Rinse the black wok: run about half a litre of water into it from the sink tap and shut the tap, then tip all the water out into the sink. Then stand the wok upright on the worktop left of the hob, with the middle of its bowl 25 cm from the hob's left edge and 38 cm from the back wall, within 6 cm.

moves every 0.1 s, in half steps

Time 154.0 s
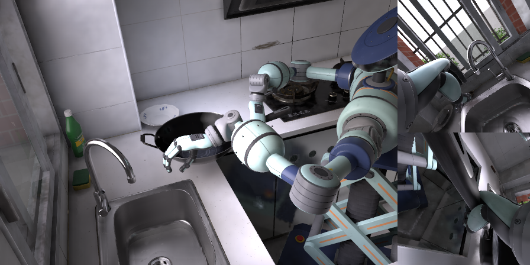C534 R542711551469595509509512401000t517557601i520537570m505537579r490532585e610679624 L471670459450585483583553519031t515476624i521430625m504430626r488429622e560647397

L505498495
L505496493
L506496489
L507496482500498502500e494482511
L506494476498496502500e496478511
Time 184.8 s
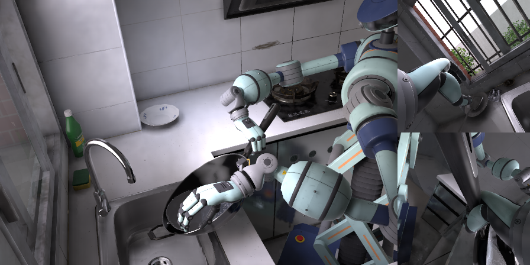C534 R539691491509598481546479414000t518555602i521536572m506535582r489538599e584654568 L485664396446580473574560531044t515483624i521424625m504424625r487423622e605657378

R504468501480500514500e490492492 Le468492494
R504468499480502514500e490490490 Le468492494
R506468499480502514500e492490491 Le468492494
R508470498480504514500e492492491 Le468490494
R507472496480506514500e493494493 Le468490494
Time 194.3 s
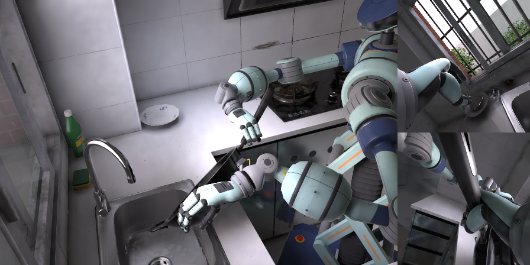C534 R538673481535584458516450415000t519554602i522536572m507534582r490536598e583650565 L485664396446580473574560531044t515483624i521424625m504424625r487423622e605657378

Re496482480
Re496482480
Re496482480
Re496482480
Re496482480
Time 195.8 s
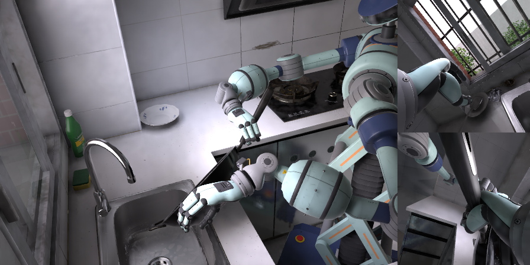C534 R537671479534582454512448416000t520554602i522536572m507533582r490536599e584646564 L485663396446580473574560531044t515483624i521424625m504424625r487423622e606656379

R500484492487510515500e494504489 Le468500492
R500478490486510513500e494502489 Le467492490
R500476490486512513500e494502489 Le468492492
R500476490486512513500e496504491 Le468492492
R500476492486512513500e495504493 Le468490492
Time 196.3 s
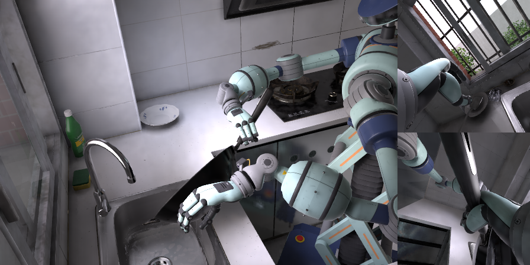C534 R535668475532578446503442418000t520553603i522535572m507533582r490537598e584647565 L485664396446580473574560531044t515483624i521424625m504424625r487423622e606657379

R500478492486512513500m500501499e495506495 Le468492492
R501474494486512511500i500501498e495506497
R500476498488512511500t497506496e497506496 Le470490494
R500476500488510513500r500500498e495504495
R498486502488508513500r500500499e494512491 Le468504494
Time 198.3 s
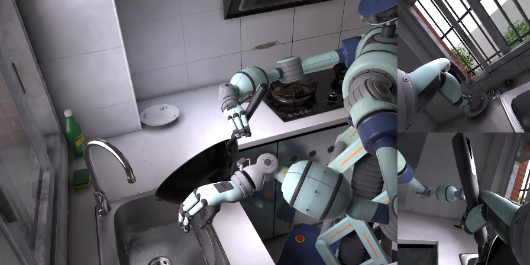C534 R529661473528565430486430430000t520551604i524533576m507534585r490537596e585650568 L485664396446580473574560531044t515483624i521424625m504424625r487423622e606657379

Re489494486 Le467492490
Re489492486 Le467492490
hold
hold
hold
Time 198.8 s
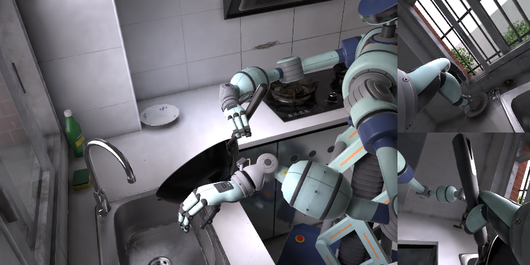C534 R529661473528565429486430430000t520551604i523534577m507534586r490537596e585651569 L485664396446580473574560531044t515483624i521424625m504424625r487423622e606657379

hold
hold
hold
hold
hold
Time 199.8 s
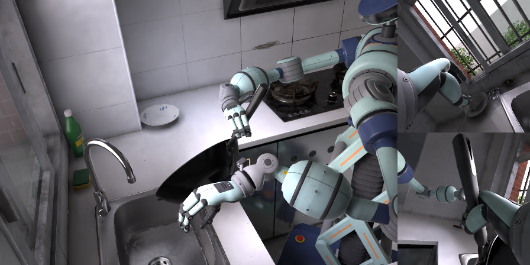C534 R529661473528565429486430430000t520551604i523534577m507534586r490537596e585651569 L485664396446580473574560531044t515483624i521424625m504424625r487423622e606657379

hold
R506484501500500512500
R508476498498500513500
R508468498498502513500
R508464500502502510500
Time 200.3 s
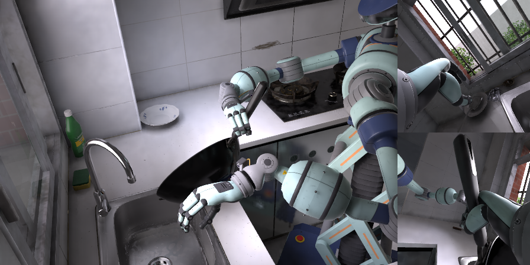C534 R529658473528563428486428432000t520550604i523534577m507534586r490537596e585651569 L485664396446580473574560531044t515483624i521424625m504424625r487423622e606657379

R508462500506502509500
R506460501
R505458503506502509500
R503456504506502509500
R500458510508504509500
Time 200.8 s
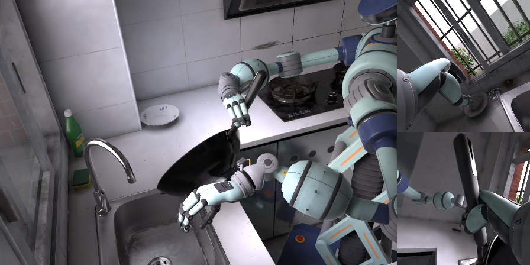C534 R529649473529564429483430430000t520550604i523534577m507534586r490537596e584645570 L485664396446580473574560531044t515483624i521424625m504424625r487423622e606657379

R497464515507506507500
R494468520509508504500e496472499
R492472522509508502500e495472497 Le471490500
R492474524509508502500e496470499
R491480524510508500500e496476499 Le471496500
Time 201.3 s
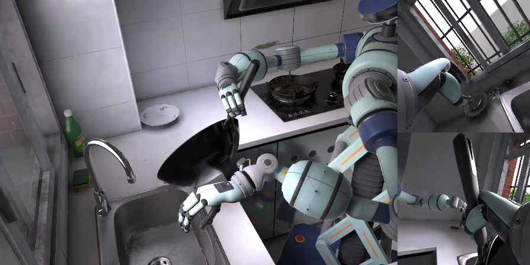C534 R525644478530565430473435428000t520550604i523534577m507534586r490537596e584640573 L485664396446580473574560531044t515483624i521424625m504424625r487423622e606657379

R491470526508508500500e496468499
R490482531510510500500e498478500 Le471500500
R489468535508510500500e498466500
R486482543510512500500e498478502 Le471500500
R487470545510510498500e498468502
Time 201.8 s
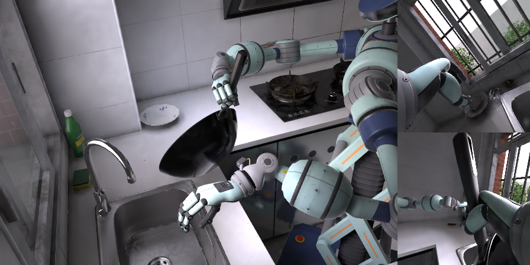C534 R520638486531565430461442429000t520551604i523534577m507534586r490537596e584634577 L485663396446580473573560531044t515483624i521424625m504424625r487423622e606656379

R487484549512510498500e498478502 Le471500500
R488472553510510498500
R487486558512512498500e499480504
R487476558510512498500t498505497r500500499
R489484559510510500500i500501497
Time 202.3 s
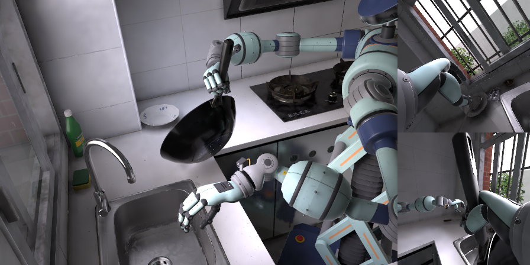C534 R514636501531565430448450431000t520551604i523534577m507535587r490537596e585631584 L485664396446580473574560531044t515483624i521424625m504424625r487423622e606658379

R493486558510510500500m500499497
R495490556510510500500r500500498
R498492551510508500500
R499492549510508500500 L506498497
R500492543511506502500e498480490
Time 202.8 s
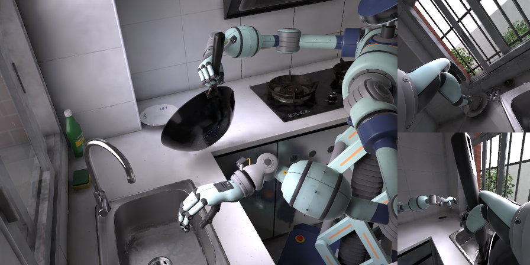C534 R510635516529565430440456434000t519551604i523535577m507535587r490538595e587629591 L485664396446580473574560531044t515483624i521424625m504424625r487423622e606658379

R500492543511506502500e498480488
R502490540511506502500
R505490538511506502500
R507492533509504502500e495492485
R506492529509504502500r500499498e494490481
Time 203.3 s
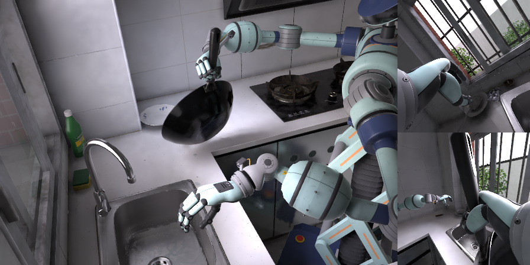C534 R508635527528566430435459436000t519551604i523535576m507535587r489538595e589628595 L485664396446580473574560531044t515483624i521424625m504424625r487423622e606658379

R507492527509504502500m500499498e492490481
R509492525
R508490521509502504500
R509492517e491488475
R510492508509502504500e489488474
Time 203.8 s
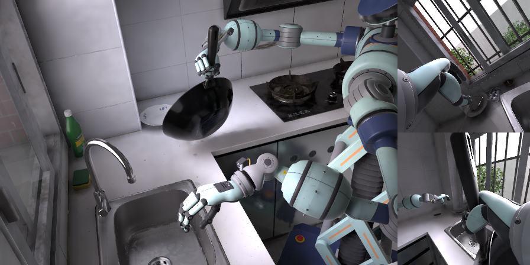C534 R507635534527566430433461437000t519551604i523535576m506535587r489539595e590627598 L485664396446580473574560531044t515483624i521424625m504424625r487423622e606658379

R511490502
hold
Re486492468
Re486494468
Re486492468
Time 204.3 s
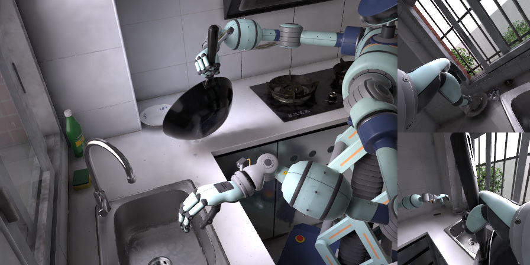C534 R507635534527566430432461438000t519551604i523535576m506535587r489539595e590627598 L485664396446580473574560531044t515483624i521424625m504424625r487423622e606658379

Re488490470
hold
Re488492470
hold
Re486488468
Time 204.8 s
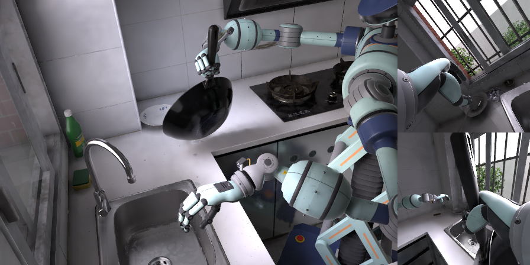C534 R507635534527566430432461438000t519551604i523535576m506535587r489539595e590627598 L485664396446580473574560531044t515483624i521424625m504424625r487423622e606658379

Re486488468
hold
Re486492470
Re486490470
hold
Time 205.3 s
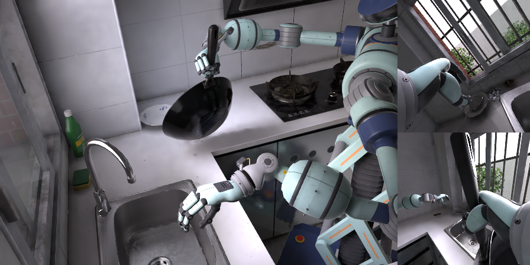C534 R507635534527566430432461437000t519551604i523535576m506535587r489539595e590627598 L485664396446580473574560531044t515483624i521424625m504424625r487423622e606657379

Re486494468
hold
hold
hold
hold
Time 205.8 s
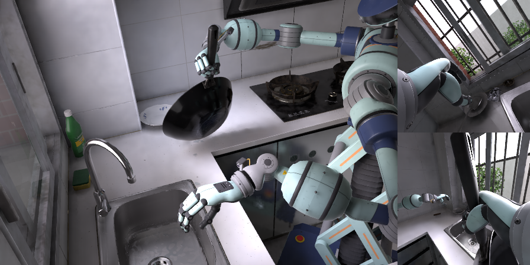C534 R507635534527566430432461437000t519551604i523535576m506535587r489539595e590627598 L485664396446580473574560531044t515483624i521424625m504424625r487423622e606658379

hold
hold
hold
hold
hold
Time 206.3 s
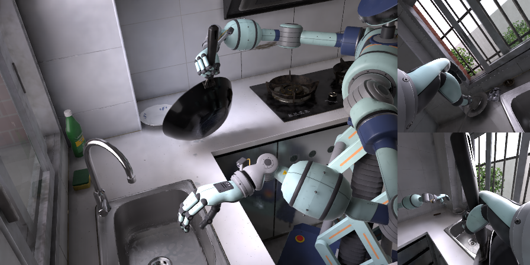C534 R507635534527566430432461437000t519551604i523535576m506535587r489539595e590627598 L485664396446580473574560531044t515483624i521424625m504424625r487423622e606658379

hold
hold
hold
hold
hold
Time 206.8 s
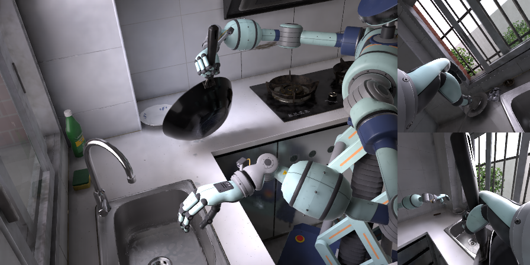C534 R507635534527566430432461437000t519551604i523535576m506535587r489539595e590627598 L485664396446580473574560531044t515483624i521424625m504424625r487423622e606658379

hold
hold
hold
hold
hold
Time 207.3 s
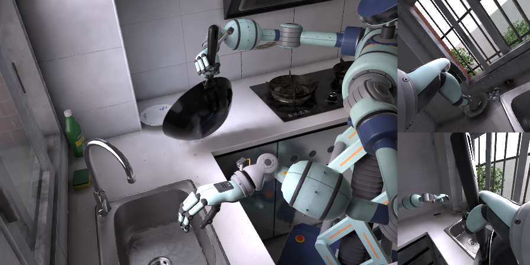C534 R507635534527566430432461437000t519551604i523535576m506535587r489539595e590627598 L485664396446580473574560531044t515483624i521424625m504424625r487423622e606658379

hold
R512492508509502504500e489514476 Le467502500
R512492520509506504500e491514483
R510496529509508502500
R510486531509508504500
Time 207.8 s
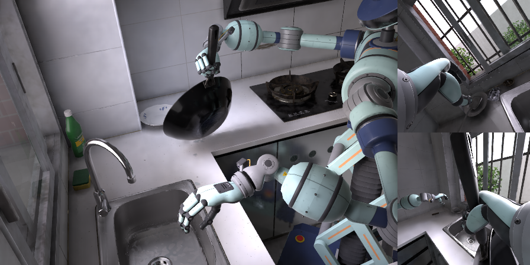C534 R507635538525566429430462440000t519551604i523535576m506535587r489539596e591631600 L485664396446580473574560531044t515483624i521424625m504424625r487423622e605661379

R513490536511508506500
R514494540511510506500
R513494544511512504500
R512494549513512504500
R510494553513510504500
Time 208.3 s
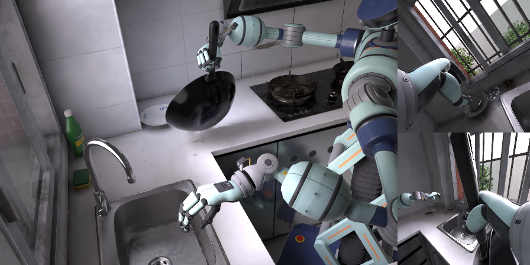C534 R508636550518568429424464445000t519551604i523535576m506535587r489539596e597631610 L485664396446580473574560531044t515483624i521424625m504424625r487423622e605660379

R511494557513512506500
R512496561513512506500
R513498567515512505500
R513500569515512505500
R514500571515512505500
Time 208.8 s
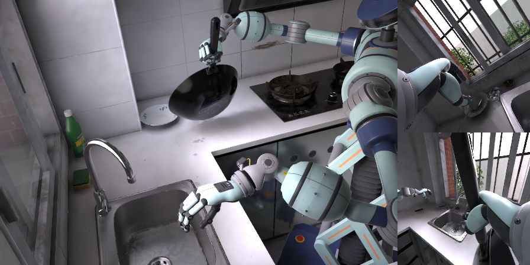C534 R508637568510572431419465453000t519551604i523535576m506535587r489540596e604632618 L485664396446580473574560531044t515483624i521424625m504424625r487423622e605660379

R512504571517510505500r500498497
R512508571517510505500m500499498r500499497
R513510567517510505500
R514512562518508507500
R515514556518506507500i500501497e490496492
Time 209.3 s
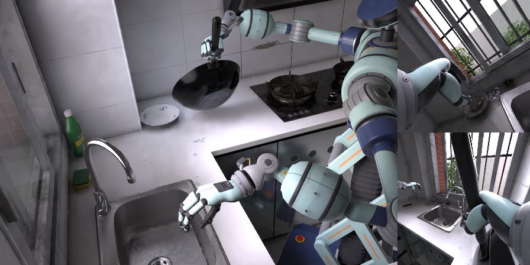C534 R509643588502576435416467458000t519551604i523535576m506535588r489540596e609633624 L485664396446580473574560531044t515483624i521424625m504424625r487423622e605660379

R514516550519508504500
R514518542519508504500
R515522536519506504500e493500493
R516522528519506504500e493502493
R514522518519506504500e493502493
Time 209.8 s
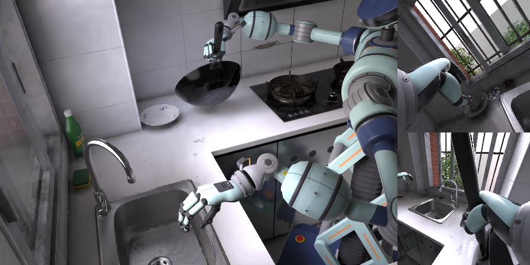C534 R510651601496581441413468461000t519552604i523536575m506535588r489541597e614636629 L485664396446580473574560531044t515483624i521424625m504424625r487423622e606660379

R512524510519506504500e490502492
R509518506517504505500e488500490 Le471486500
R509518506517502505500e484500489
R509524506517502503500e483508487
R507508503515502503500e481500485
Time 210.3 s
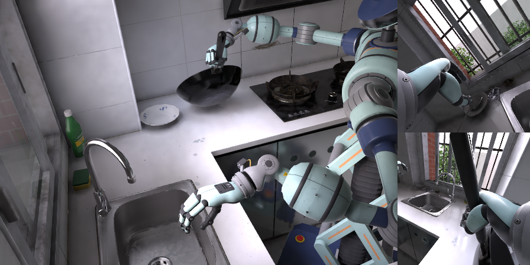C534 R511660604493585448413469462000t519552604i523536575m506535588r489541597e617639631 L485664396446580473574560531044t515483624i521424625m504424625r487423622e606661379

R509508502e481498485
R510508500511502502500e479500486
Re477496484
Re472494481
Re472494481 Le469494498
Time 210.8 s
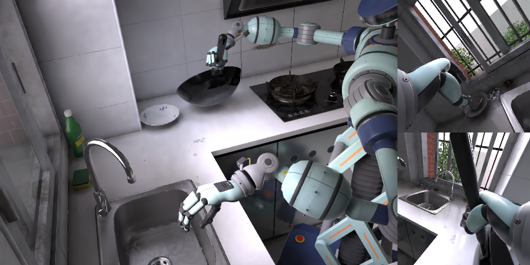C534 R511662605492586450412470462000t519552604i523536575m506535588r489541597e619640632 L485664396446580473574560531044t515483624i521424625m504424625r487423622e606659379

Re472494481
Re472494483
Re472494483
Re472496481
R506488499e472492481 Le471482496
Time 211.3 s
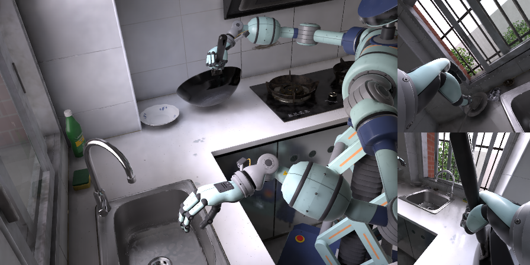C534 R511662605492586450412470462000t519552604i523536575m506535588r489541597e619640632 L485664396446580473574560531044t515483624i521424625m504424625r487423622e606660380

Re472492483
Re474498481
Re474490481 Le469488500
R507490496506500501500e472492481
R508498498e474502481 Le469502498
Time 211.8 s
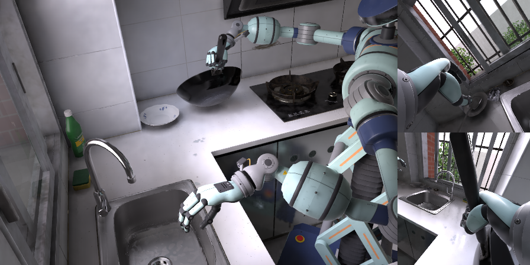C534 R512663605492586450412470462000t519552604i523536575m506535587r489541597e619640632 L485665396446580473574560531044t515483624i521424625m504424625r487423622e606659379

Re472490481
Re474498481 Le471496500
Re474490481
Re474498481 Le471496500
Re474492481
